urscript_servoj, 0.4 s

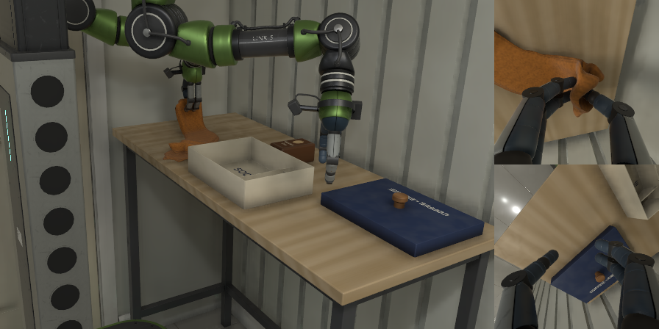R joints 43 -7 104 -30 -93 -98, 305 -475 137, 10 14 -98, 60 78 17, 55, tips 0 -36 146, 12 35 146, -12 36 146. L joints -13 -12 94 -50 -88 -80, 383 266 76, 3 18 -98, 13 97 18, 1, tips 0 11 143, 12 -8 145, -12 -8 145. Torso joints 842. Base. Camera -376 -1239 497, 51 79 -34, 85 -53 3
servoj([0.7585, -0.1272, 1.8134, -0.5210, -1.6223, -1.7156]) # right
rq_move(144) # right
set_thumb([0.000, -0.036, 0.146]) # right
set_index([0.012, 0.035, 0.146]) # right
set_middle([-0.012, 0.036, 0.146]) # right
servoj([-0.2219, -0.2074, 1.6336, -0.8799, -1.5432, -1.3938]) # left
rq_move(252) # left
set_thumb([0.000, 0.011, 0.143]) # left
set_index([0.012, -0.008, 0.145]) # left
set_middle([-0.012, -0.008, 0.145]) # left
set_torso([0.842])
set_base([0.000, 0.000, 0.0000])

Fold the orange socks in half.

rq_move(145) # right
set_index([0.012, 0.036, 0.146]) # right
servoj([-0.4686, -0.2093, 1.5885, -1.0296, -1.6489, -1.2964]) # left
rq_move(255) # left
set_thumb([0.000, 0.008, 0.142]) # left
set_index([0.012, -0.006, 0.144]) # left
set_middle([-0.012, -0.006, 0.144]) # left
set_base([0.000, 0.000, 0.0003])
